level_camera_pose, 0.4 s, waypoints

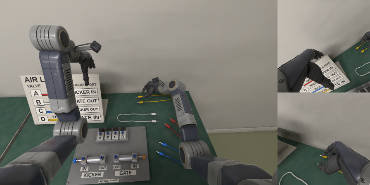R 34 589 529, -61 79 -9, -13 1 99, 16, tips 15 25 124, 15 69 126, 6 43 74, -10 40 66, -21 39 60. L -218 352 436, 0 100 0, 5 0 -100, 96, tips 15 12 123, 21 -106 124, 4 -106 125, -13 -107 122, -28 -104 102. Base. Camera 695, 0 74 68, 100 0 0
R509647382439579491487501599016t500500500i500500500m500500500r500500500l500500500 L445588359500600500505500400096t500500500i500500500m500500500r500500500l500500500 B500500500

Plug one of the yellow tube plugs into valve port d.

R505660384439579492487500599016i500499499
